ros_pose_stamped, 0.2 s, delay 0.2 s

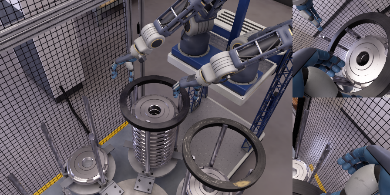R 662 -159 1137, 30 16 -94, 47 -88 0, 58, tips 12 4 104, 18 75 105, 4 74 105, -11 75 102. L 552 89 1137, 3 1 -100, -41 91 0, 57, tips 12 -5 104, 18 -75 106, 4 -75 105, -10 -75 102. Camera 1182 486 1940, -47 -46 -75, -70 72 0
right_pose: {position: {x: 0.6620, y: -0.1592, z: 1.1375}, orientation: {x: -0.955, y: -0.241, z: -0.166, w: 0.040}}
right_gripper: {position: 0.0576}
right_thumb: {thumb_x: 0.0124, thumb_y: 0.0043, thumb_z: 0.1043}
right_index: {index_x: 0.0177, index_y: 0.0746, index_z: 0.1054}
right_middle: {middle_x: 0.0037, middle_y: 0.0743, middle_z: 0.1051}
right_ring: {ring_x: -0.0106, ring_y: 0.0752, ring_z: 0.1022}
left_pose: {position: {x: 0.5523, y: 0.0891, z: 1.1372}, orientation: {x: -0.207, y: 0.978, z: 0.004, w: 0.015}}
left_gripper: {position: 0.0574}
left_thumb: {thumb_x: 0.0125, thumb_y: -0.0045, thumb_z: 0.1044}
left_index: {index_x: 0.0178, index_y: -0.0745, index_z: 0.1056}
left_middle: {middle_x: 0.0036, middle_y: -0.0745, middle_z: 0.1051}
left_ring: {ring_x: -0.0103, ring_y: -0.0748, ring_z: 0.1025}

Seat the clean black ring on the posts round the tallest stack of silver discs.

right_pose: {position: {x: 0.6674, y: -0.1591, z: 1.1721}, orientation: {x: -0.955, y: -0.241, z: -0.167, w: 0.040}}
right_gripper: {position: 0.0695}
right_thumb: {thumb_x: 0.0124, thumb_y: -0.0017, thumb_z: 0.1043}
right_index: {index_x: 0.0177, index_y: 0.0806, index_z: 0.1054}
right_middle: {middle_x: 0.0037, middle_y: 0.0803, middle_z: 0.1051}
right_ring: {ring_x: -0.0106, ring_y: 0.0812, ring_z: 0.1022}
left_pose: {position: {x: 0.5581, y: 0.0894, z: 1.1715}, orientation: {x: -0.207, y: 0.978, z: 0.003, w: 0.014}}
left_gripper: {position: 0.0701}
left_thumb: {thumb_x: 0.0125, thumb_y: 0.0025, thumb_z: 0.1044}
left_index: {index_x: 0.0178, index_y: -0.0805, index_z: 0.1056}
left_middle: {middle_x: 0.0036, middle_y: -0.0805, middle_z: 0.1051}
left_ring: {ring_x: -0.0104, ring_y: -0.0808, ring_z: 0.1024}
